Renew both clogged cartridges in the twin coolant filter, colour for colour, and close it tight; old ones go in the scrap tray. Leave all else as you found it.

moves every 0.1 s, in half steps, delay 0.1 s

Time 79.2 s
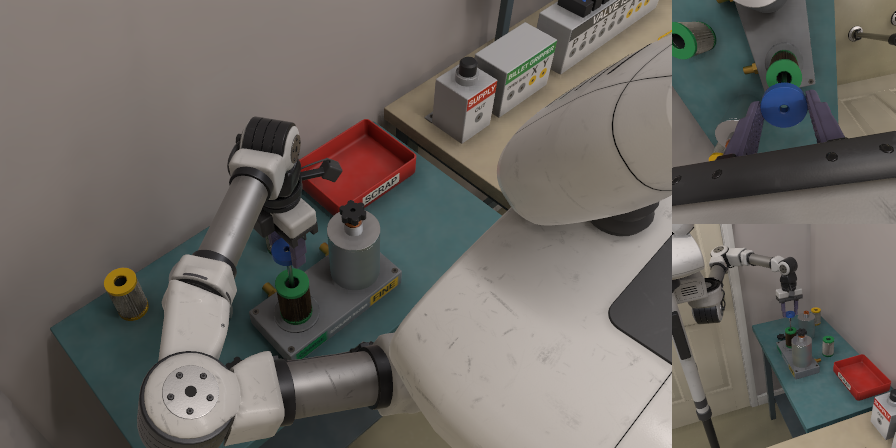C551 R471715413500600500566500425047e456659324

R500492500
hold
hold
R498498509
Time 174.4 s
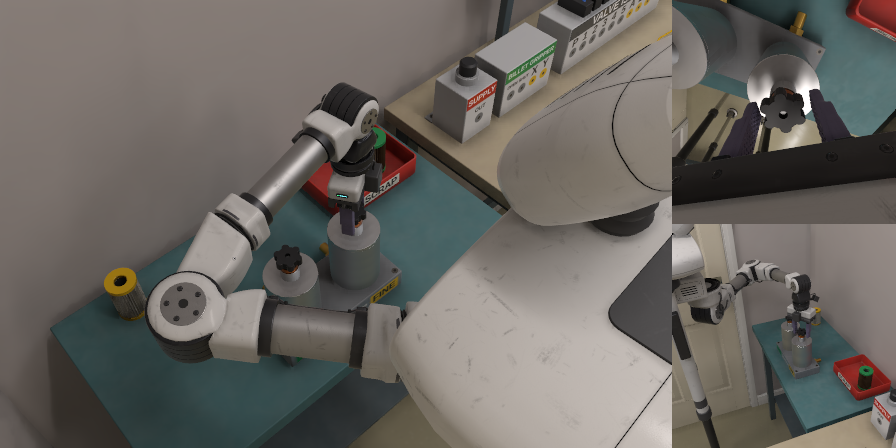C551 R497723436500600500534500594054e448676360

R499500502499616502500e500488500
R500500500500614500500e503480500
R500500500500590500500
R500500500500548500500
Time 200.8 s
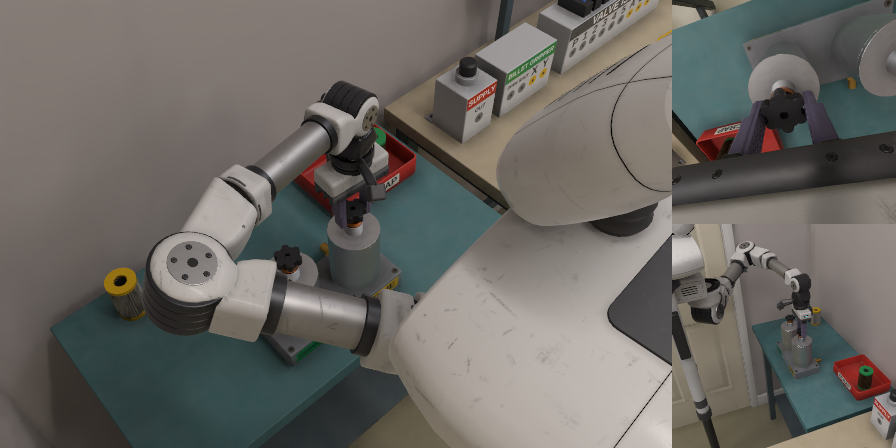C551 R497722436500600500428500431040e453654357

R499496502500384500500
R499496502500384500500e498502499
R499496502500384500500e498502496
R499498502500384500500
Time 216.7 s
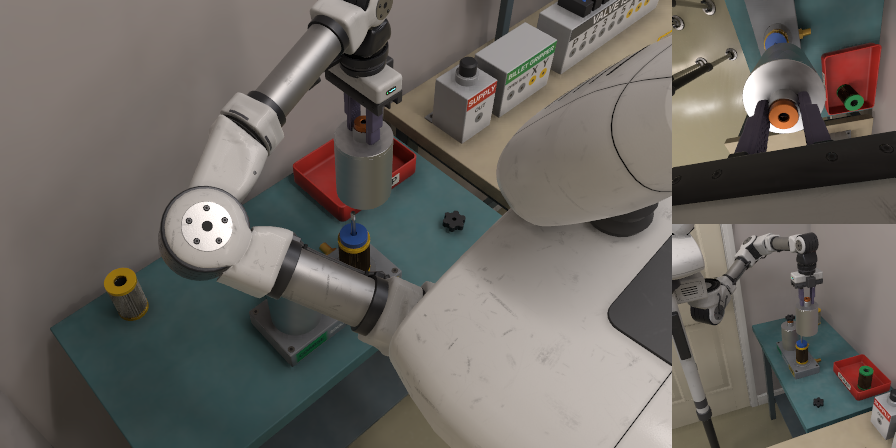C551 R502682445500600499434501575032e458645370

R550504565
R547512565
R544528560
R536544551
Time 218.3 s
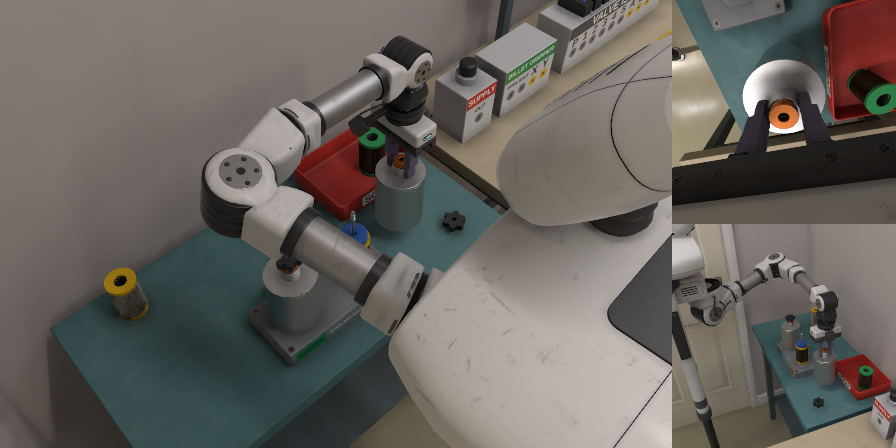C551 R518728467500600500434500575032e462662396

R500528500
R500518500
R500510500
R500506500
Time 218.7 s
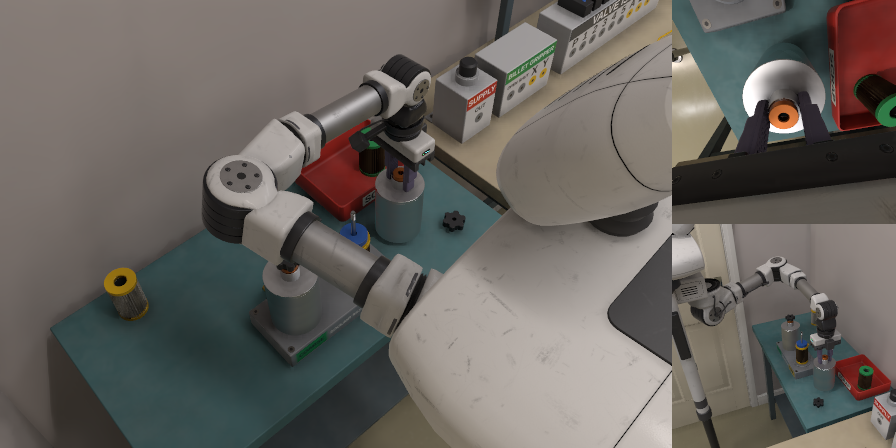C551 R518736467500600499434500575032e461666397

R500504500
R501506498
R501506498
R500504500
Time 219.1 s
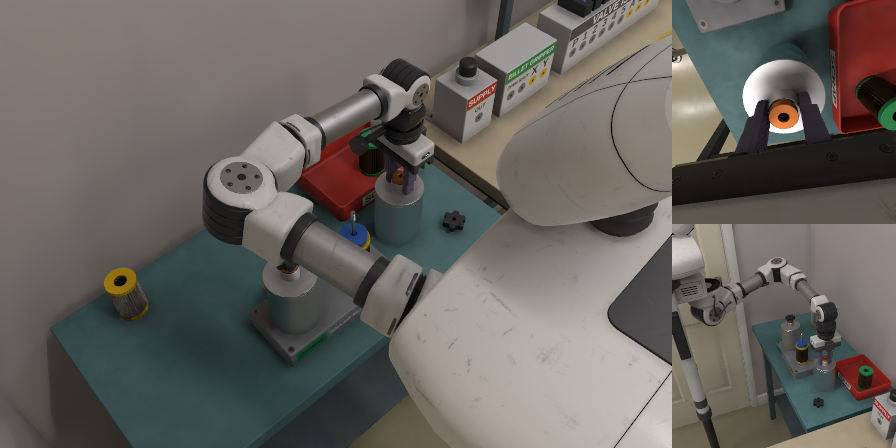C551 R518738467500600500434500575032e461667398

R500500500
hold
hold
R500500500
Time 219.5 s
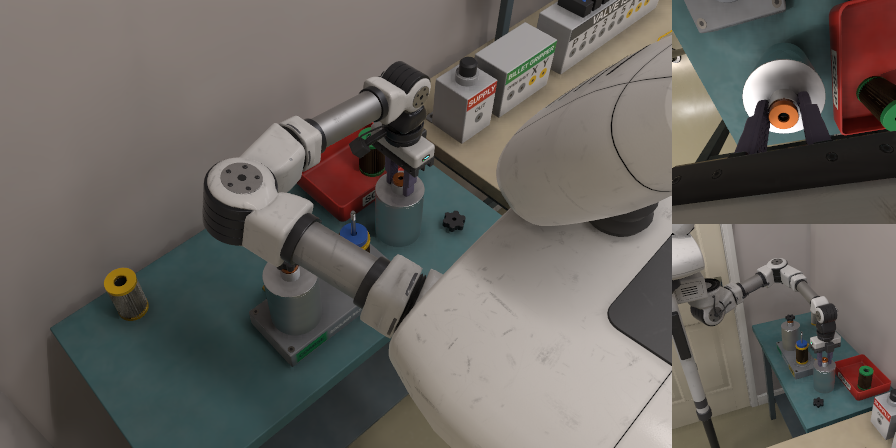C551 R518739467500600499434501575032e461667398

R500502500
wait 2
R500504500500500500540
R500504500500500500540
R500504500500500500540
R500502500500500500533
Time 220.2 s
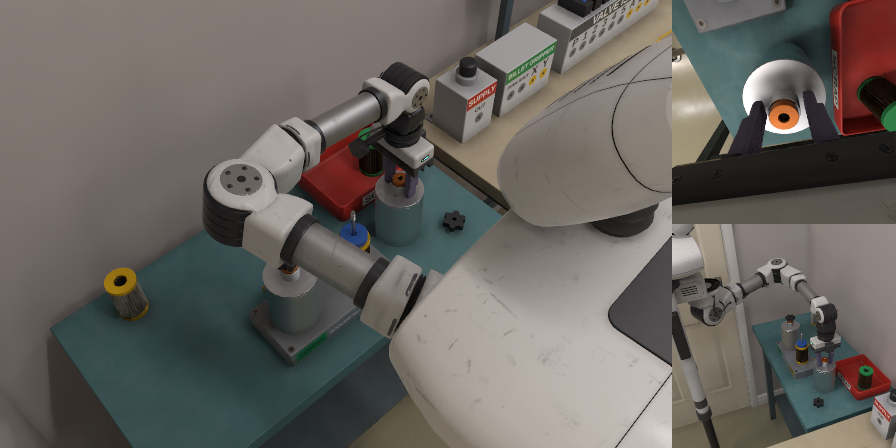C551 R518739467501600500434501575041e461667398

hold
hold
hold
hold
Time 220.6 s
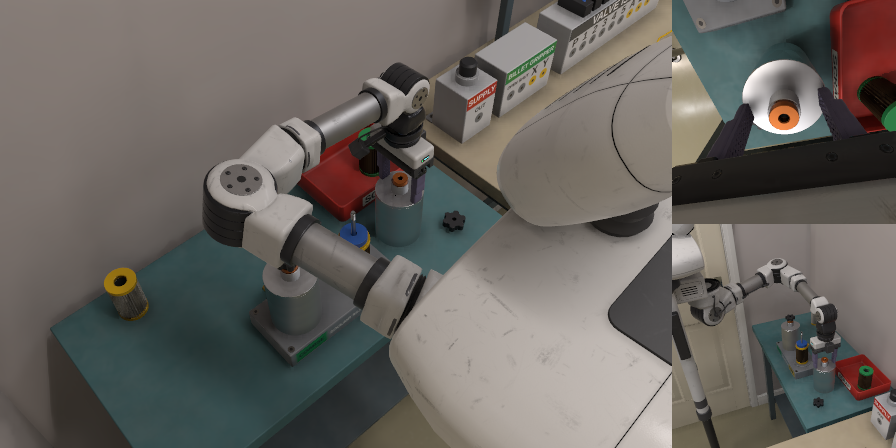C551 R518739467501600500434501575074e461668398

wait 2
R500492500
R500482500
R500466500500504500500
R500450500500508500500
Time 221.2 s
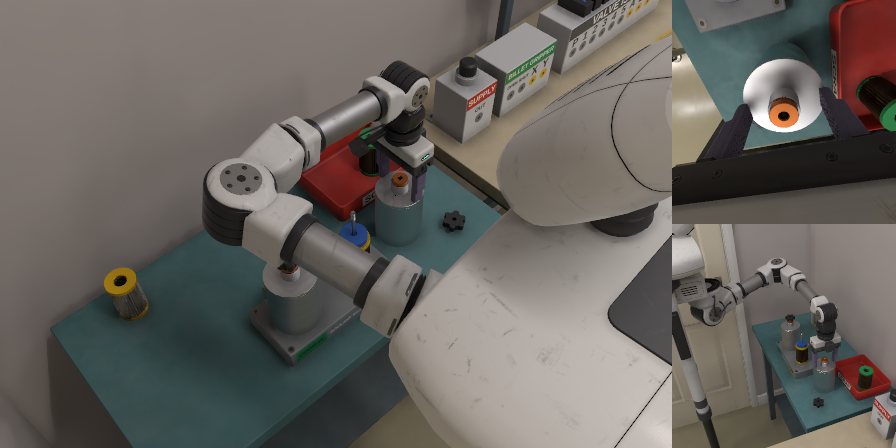C551 R518738467501600500434501575074e461667397

R500432500500522500500
R498420496500534500500
R488416483500540500500
R476420467499540502500
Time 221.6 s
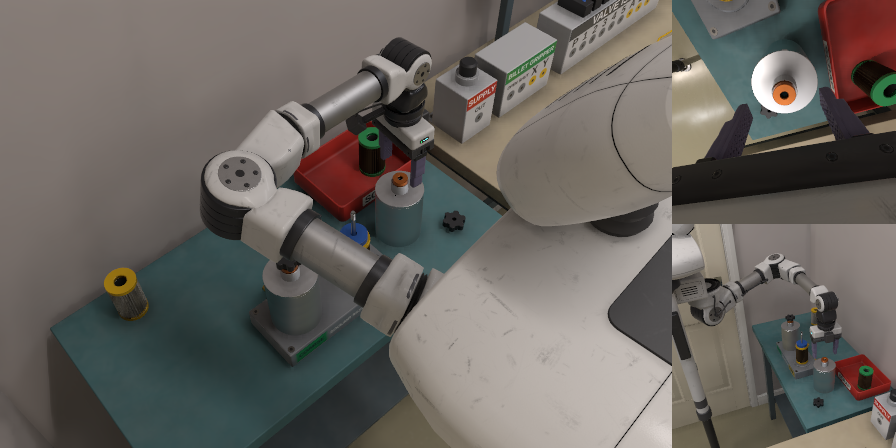C551 R518725467501600500445501584074e461661396

R461442447499542502500
R451464433500542500500
R443484424500542500500
R443494421500542500500
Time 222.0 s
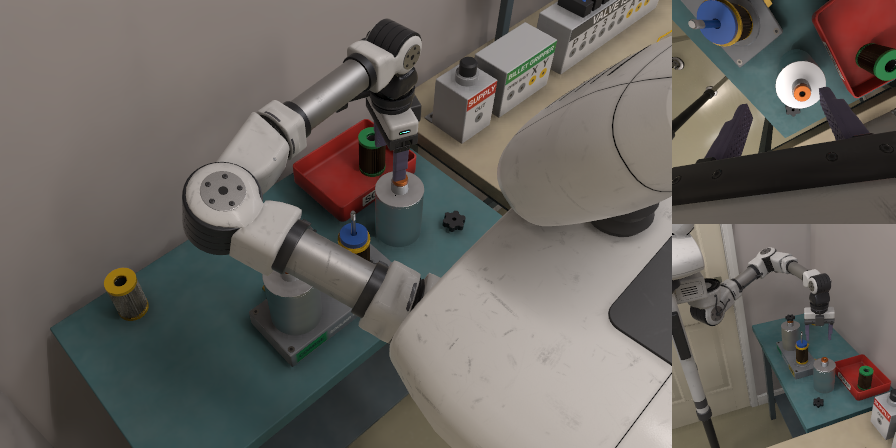C551 R511713457500600500471500596074e457657384

R446502421500542500500
R449510424497540500500
R459536440497540500500
R472562461497540500500
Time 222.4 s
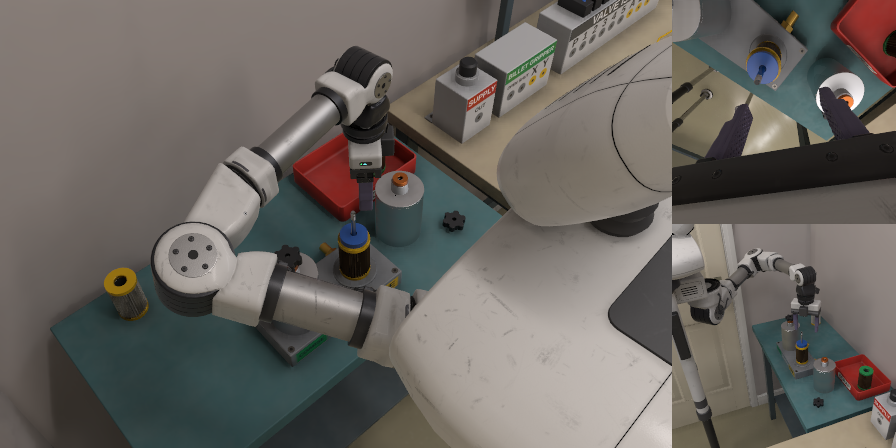C551 R500713441500600500500500600074e451662365

R486576483500542500500
R494572495500540500500
R498558499500534500500
R500544500500528500500
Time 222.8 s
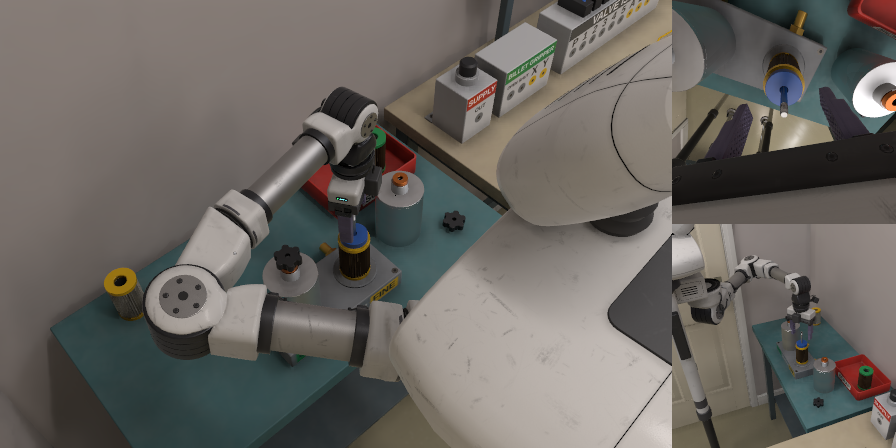C551 R497726436500600500529500596074e449671359

R500530503500516500500
R500522503
R500516500
R500514500
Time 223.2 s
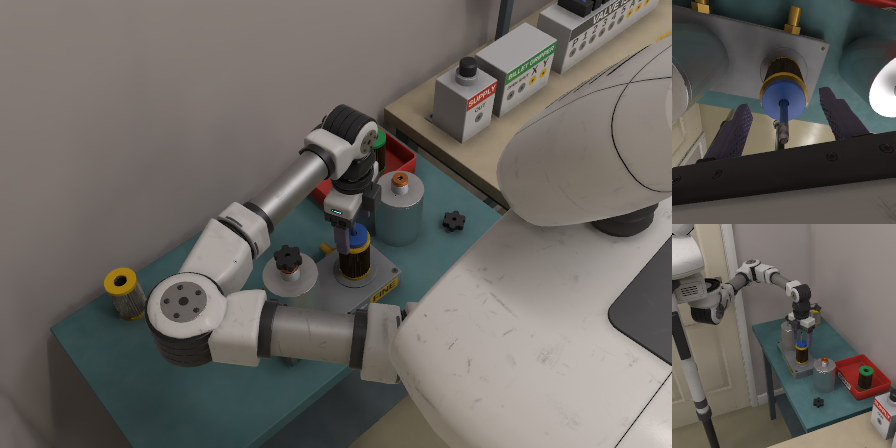C551 R497733436500600500541500591074e448675359

hold
hold
R500500500
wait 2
R500502500500500500460
R500504500500500500460
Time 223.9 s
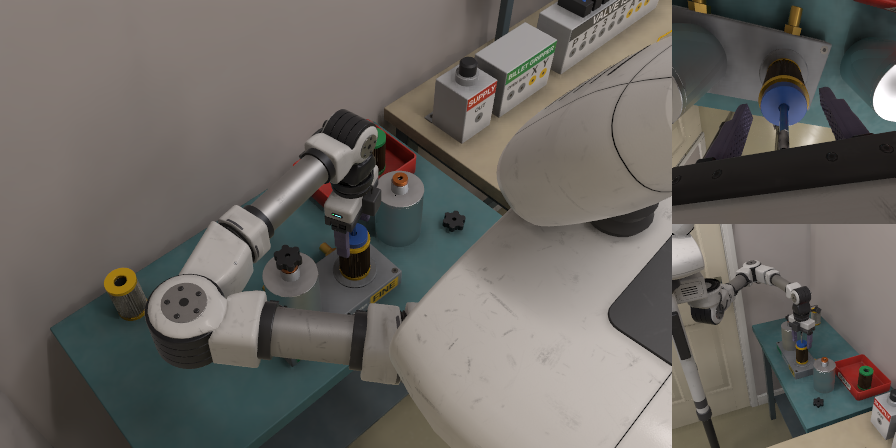C551 R497735436500600500541500591074e448676359

R500504500500500500460
R500502500500500500460
R500500500500500500460
R500500500500500500490
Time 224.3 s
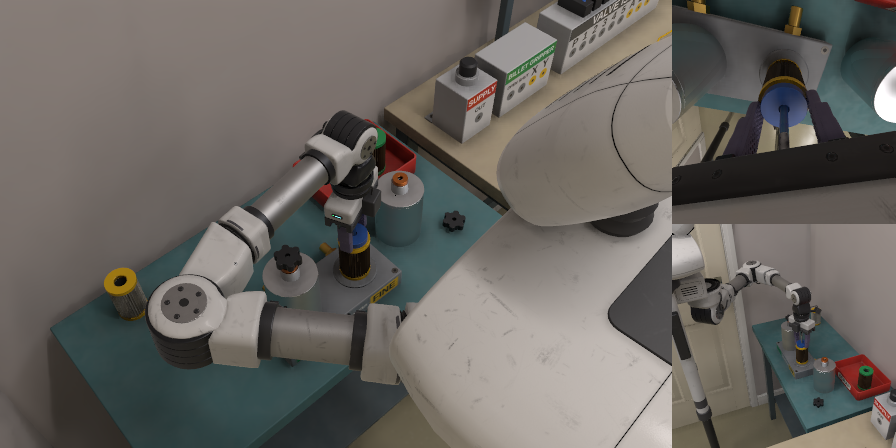C551 R497736436500600500541500591047e448677359

R500500500500500500490
R500500500500500500490
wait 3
R500490500e500502500
R500482500
R500474500
R500472500
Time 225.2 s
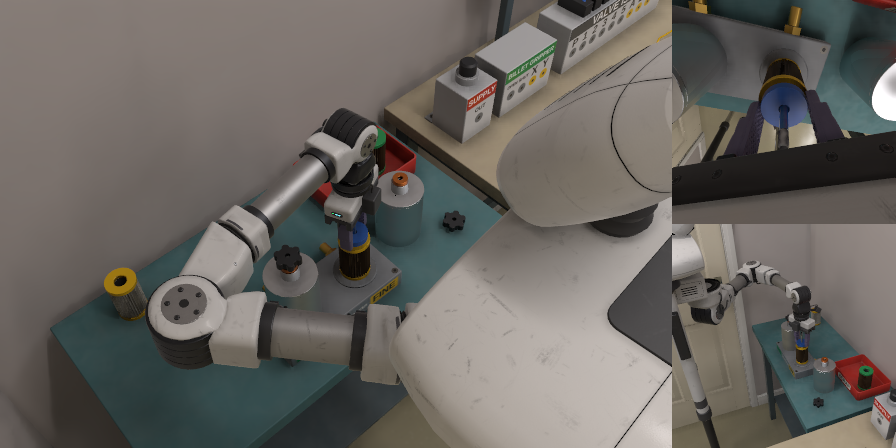C551 R497734436500600500541500591047e448677359

R500470500
R500470500
R500470500
R500472500
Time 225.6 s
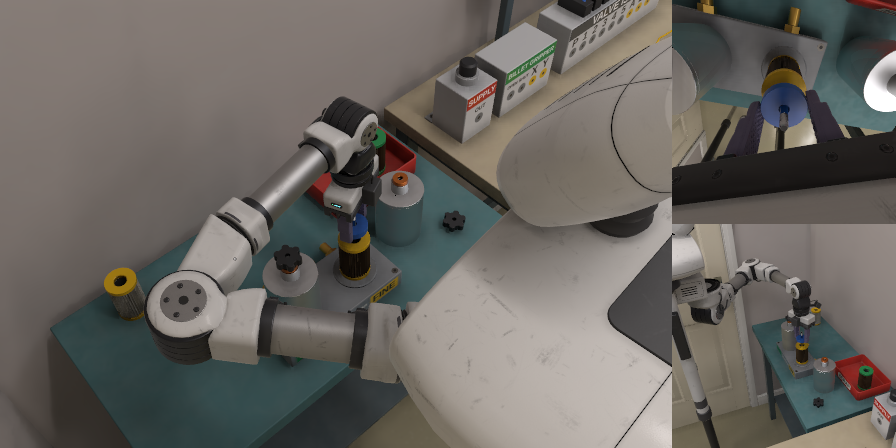C551 R497728436500600500541500591047e449674359

R500472500
R500470500
R500464500
R500458500
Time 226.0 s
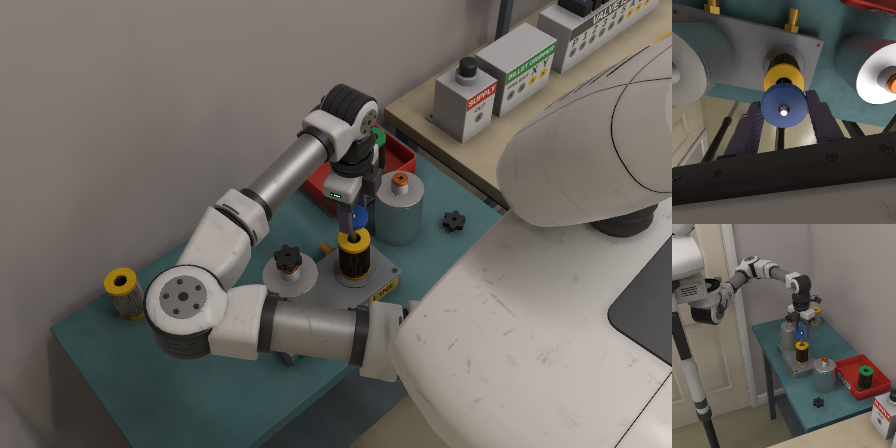C551 R497722436500600500541500591047e449671359

R496442499
R487430497
R453440494
R417464491e503480450
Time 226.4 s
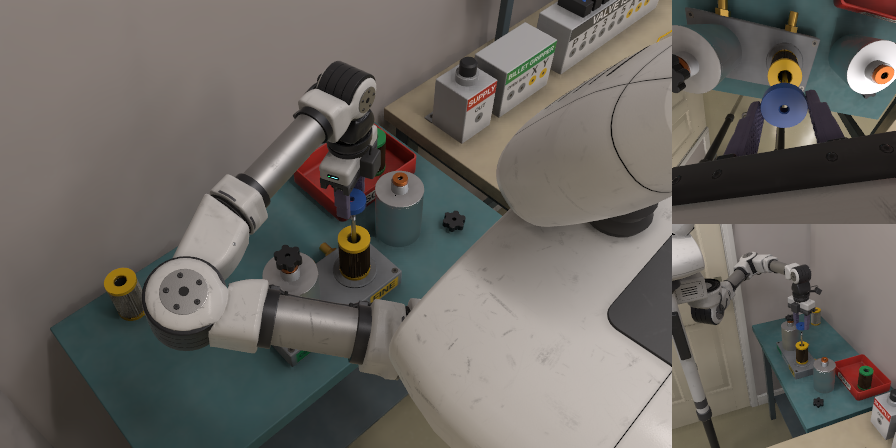C551 R496713436500600500541500591047e450665358

R392486489e504478439
R388496488e503488443
R391502487
R388502488
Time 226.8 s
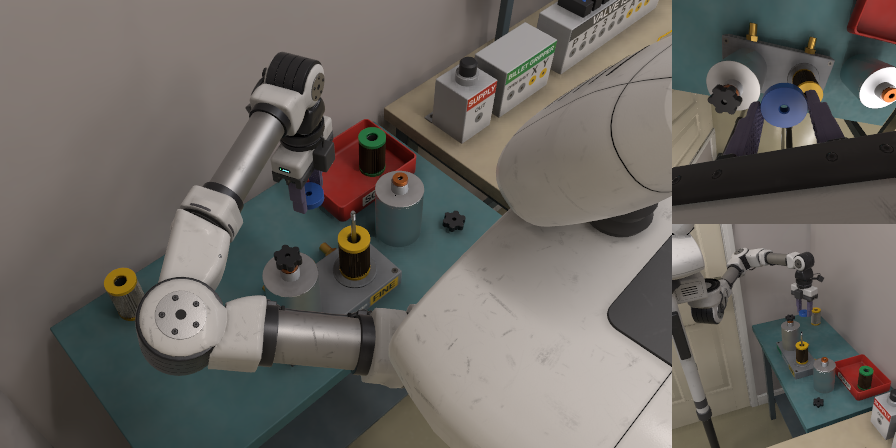C551 R477706433500600500541500591047e451662348

R388502488
R388502488
R388504488
R387504489
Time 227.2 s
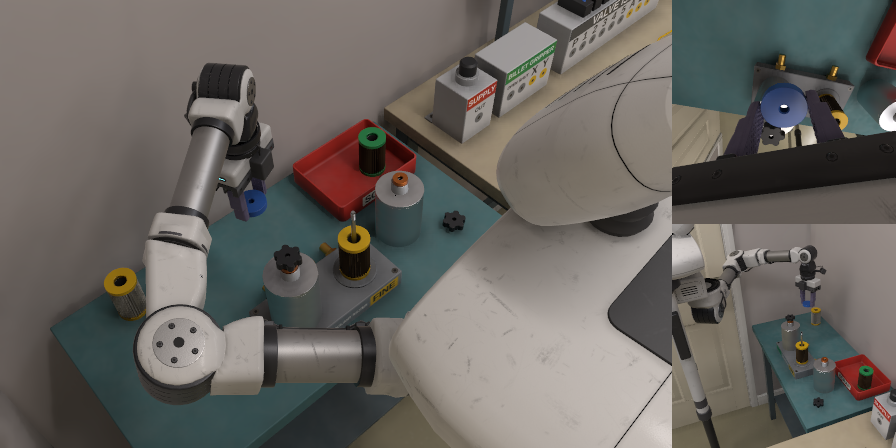C551 R454707430501600500541500591047e450665342

R388504488
R388502488
R388502488
R390502489
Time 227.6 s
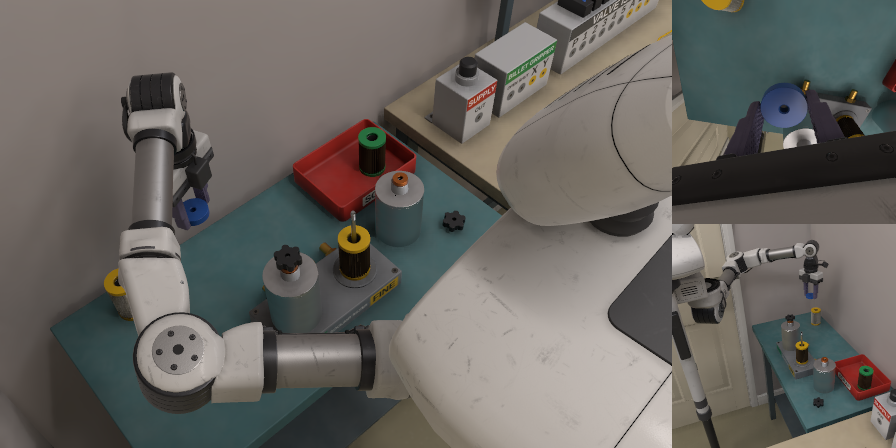C551 R434708428501600500541500591047e450667341

R392504489
R392508489
R398522491
R408540491
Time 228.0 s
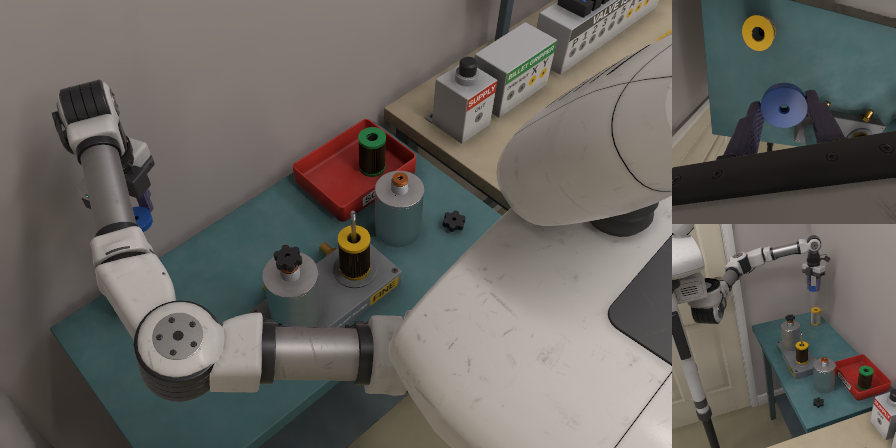C551 R409709424501600500541500591047e450668346

R439558496
R467564499
R489556501
R496536502
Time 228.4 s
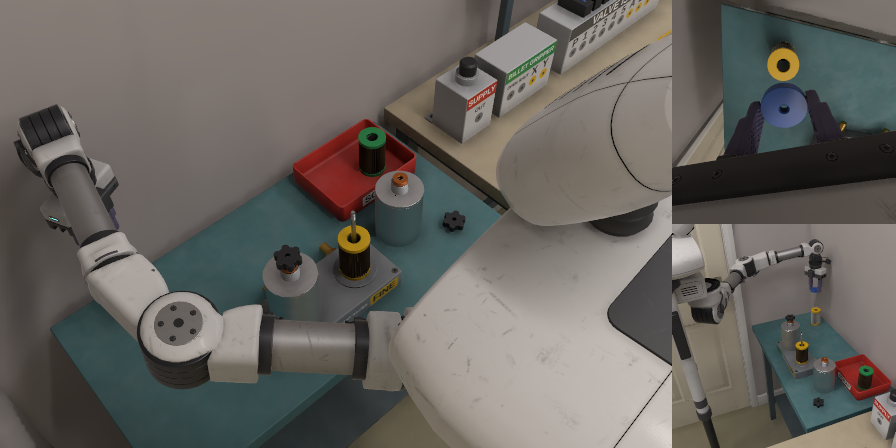C551 R396719423500600499541500591047e449673350

R500516503
R502504501
R502500501
hold
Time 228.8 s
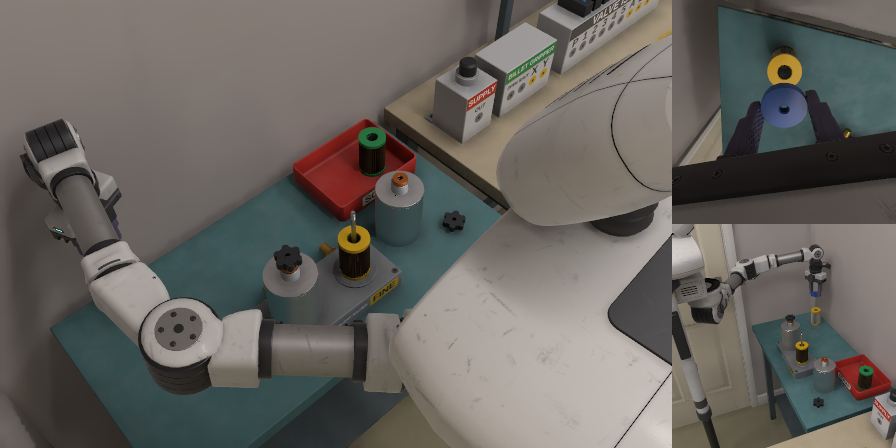C551 R395724423500600500541501591047e448675350

hold
R500506500500504500500
R499516502500508500500
R499534502500510500500
R497548503500510500500
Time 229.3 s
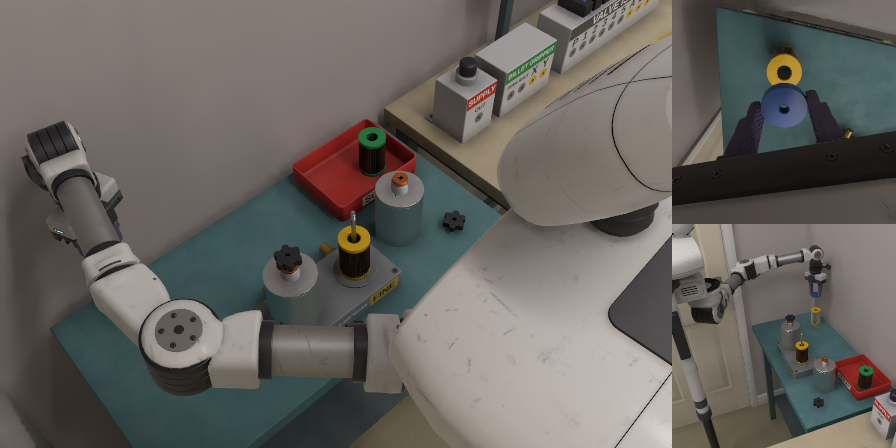C551 R395725423500600500543500590047e448676350

R496560505500510500500
R496564505502510501500
R497558503500510500500
R497544503500510500500
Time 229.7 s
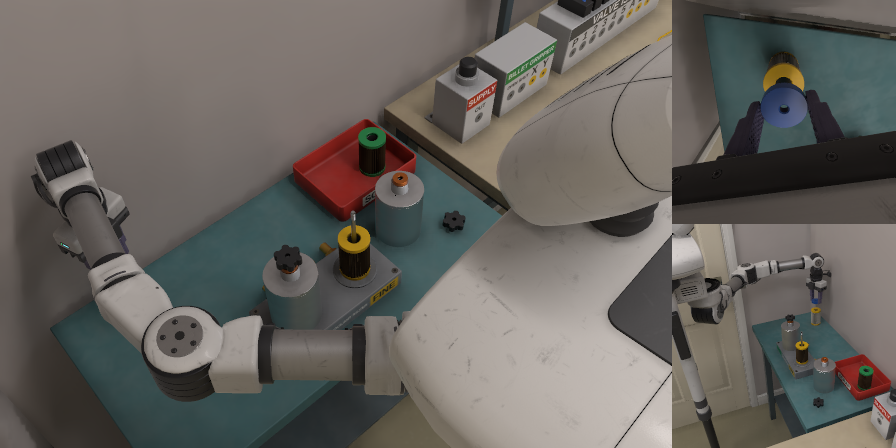C551 R395737424500600500549500587047e448681351

R499530502500510500500
R499522502502510501500
R500514500500510500500
R502512501500510500500
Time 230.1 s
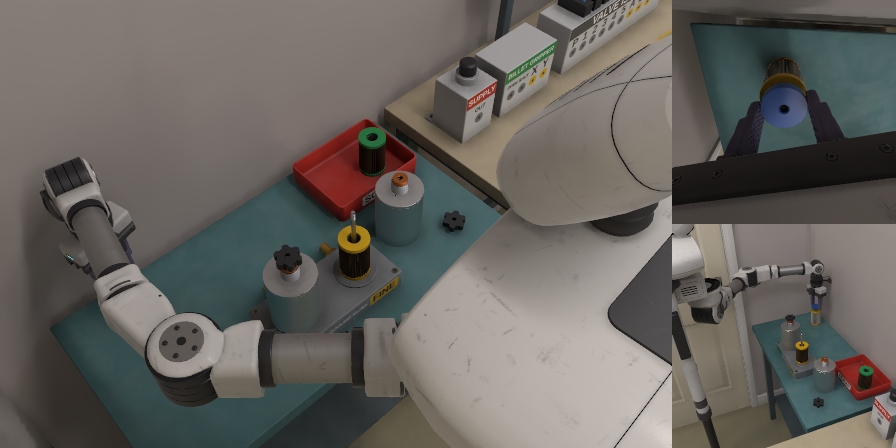C551 R394744424500600500555500583047e448685351

hold
R500502500
hold
hold
hold
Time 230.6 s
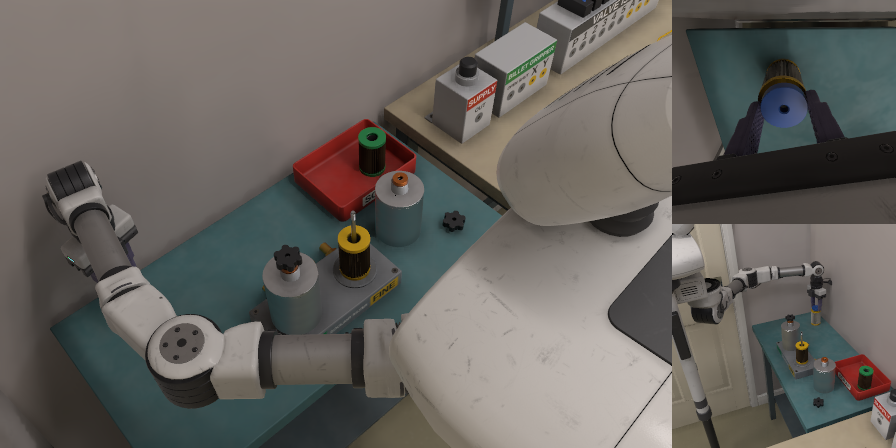C551 R394746424500600500559500581047e448686351

R500502500
R498504499
R500506497
R500506497
hold
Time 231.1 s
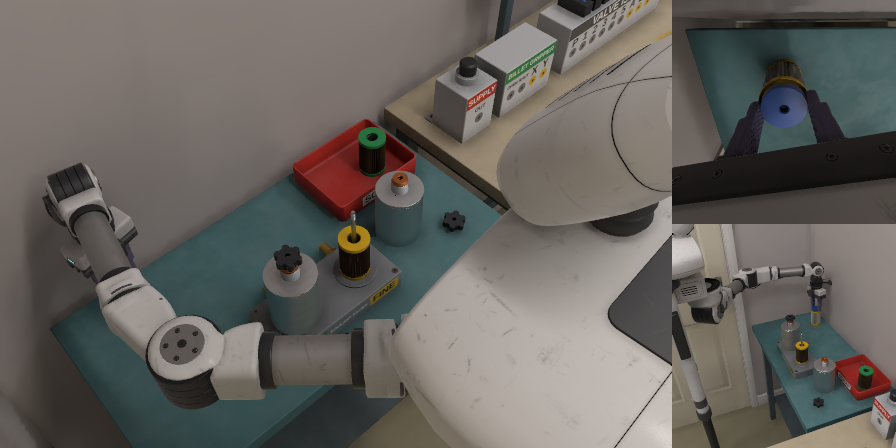C551 R394747424500600500559500581047e448686351

hold
hold
R500500500500500500531
hold
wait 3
